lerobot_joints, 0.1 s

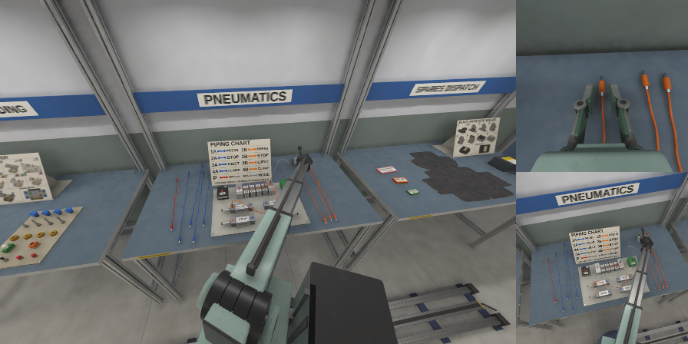R joints 99 79 229 231 45 -39 121, -11 -1061 33, 33 -74 -58, -91 -41 0, 25. Torso joints 712. Base. Camera -23 88 852, 20 -74 -65, -96 -27 0
{"j1.pos": 98.7, "j2.pos": 78.9, "j3.pos": 229.2, "j4.pos": 231.0, "j5.pos": 45.2, "j6.pos": -38.6, "j7.pos": 121.0, "grip.pos": 26, "t1.pos": 712.4, "forward.pos": 0.0, "left.pos": 0.0, "turn_left.pos": 0.0}

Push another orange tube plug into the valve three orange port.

{"j1.pos": 98.2, "j2.pos": 77.9, "j3.pos": 235.2, "j4.pos": 237.1, "j5.pos": 46.4, "j6.pos": -37.0, "j7.pos": 120.0, "grip.pos": 26, "t1.pos": 712.5, "forward.pos": 0.0, "left.pos": 0.0, "turn_left.pos": 0.0}
